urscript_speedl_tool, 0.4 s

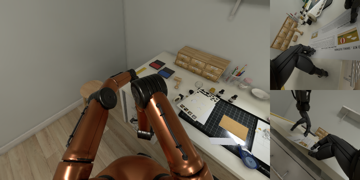R 89 651 417, 0 78 62, 46 -55 70, 0, tips 13 28 104, 13 46 106, 5 36 62, -8 34 55. L 67 657 565, -3 100 0, -98 -3 -20, 75, tips 13 4 104, 18 -83 106, 3 -83 105, -10 -84 102. Camera 670, 0 74 67, 100 0 0

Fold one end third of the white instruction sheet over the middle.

speedl(in_tool([0.006, 0.035, -0.020, 0.49, 0.00, 0.18]), a=5) # right
rq_move(254) # right
set_thumb([0.001, 0.011, 0.000]) # right
set_index([0.001, -0.009, -0.004]) # right
set_middle([0.000, 0.000, 0.000]) # right
set_ring([0.000, 0.000, 0.000]) # right
speedl(in_tool([0.000, 0.000, 0.000, 0.00, 0.00, 0.00]), a=5) # left
rq_move(15) # left
set_thumb([0.000, 0.000, 0.000]) # left
set_index([0.000, 0.000, 0.000]) # left
set_middle([0.000, 0.000, 0.000]) # left
set_ring([0.000, 0.000, 0.000]) # left
